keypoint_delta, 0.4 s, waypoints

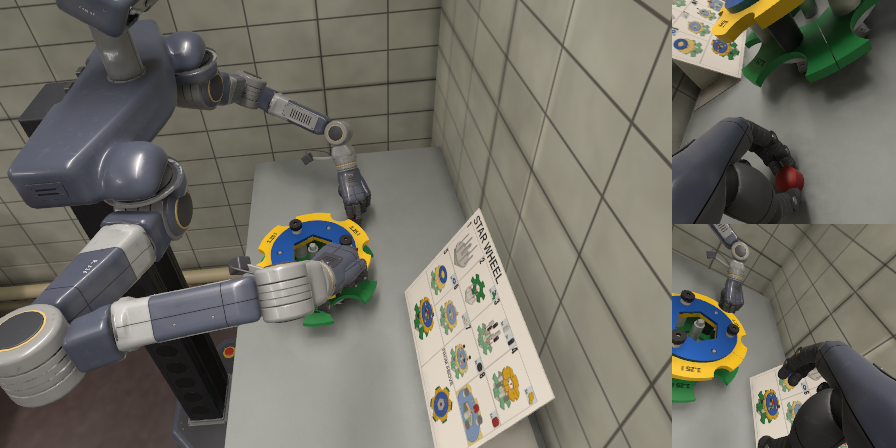R -47 660 531, 9 98 19, 42 -21 88, 63, tips 15 8 124, 23 86 125, 7 85 125, -10 40 66, -21 39 60. L -29 954 1024, 0 100 0, -30 0 95, 19, tips 16 -32 124, 23 -65 125, 5 -66 125, -9 -40 63, -21 -39 58. Base. Camera 974, -5 69 72, 100 7 0

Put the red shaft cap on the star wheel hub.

R500500500502499504498501496t500500500i500500500m500500500r500500500l500500500 L500480499504499486495499515t505464483i498519493m500519492r499500495l501499497 B500500500
